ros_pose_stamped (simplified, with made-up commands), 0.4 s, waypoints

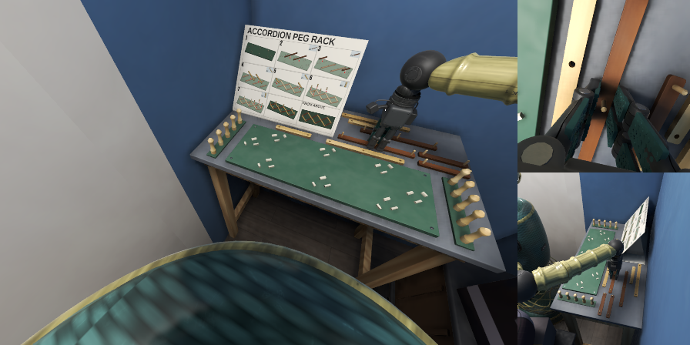R 737 -88 8, 0 0 -100, 100 6 0, 19. Base. Camera 118 36 436, 56 30 -77, 47 -88 0
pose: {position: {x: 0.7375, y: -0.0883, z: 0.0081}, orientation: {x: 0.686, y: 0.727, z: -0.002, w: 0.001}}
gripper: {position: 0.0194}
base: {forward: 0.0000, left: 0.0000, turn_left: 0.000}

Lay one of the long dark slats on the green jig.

pose: {position: {x: 0.7220, y: -0.0857, z: 0.0376}, orientation: {x: 0.677, y: 0.736, z: 0.001, w: 0.002}}
gripper: {position: 0.0000}
base: {forward: -0.0001, left: 0.0000, turn_left: 0.000}
